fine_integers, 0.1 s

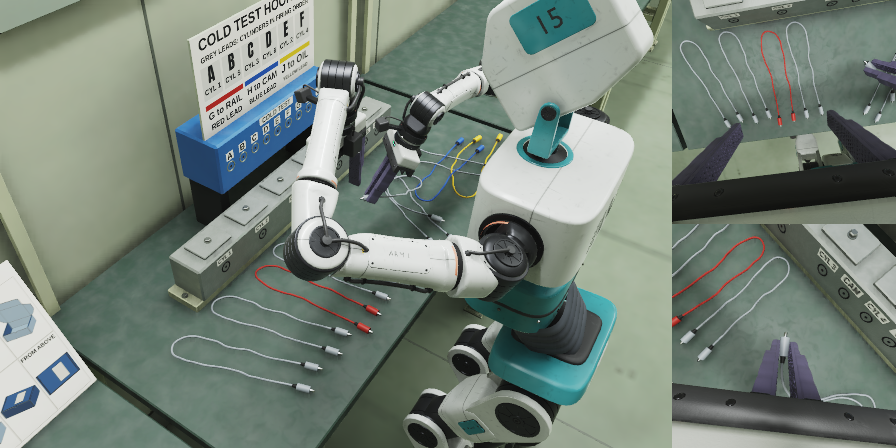R 438 -27 133, 32 28 -90, 67 -75 0, 14. L 388 208 314, 0 0 -100, 0 -100 0, 128. Base. Camera -123 986 1103, 40 -61 -68, -83 -56 1
43792,-2738,13274,-27296,-10422,-6112,1372,38837,20752,31368,-31405,-16,-11,12800,0,0,0

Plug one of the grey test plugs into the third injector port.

45258,-1120,12775,-28307,-8342,-6312,0,38851,20777,31353,-31420,-18,-5,12800,-2,0,0
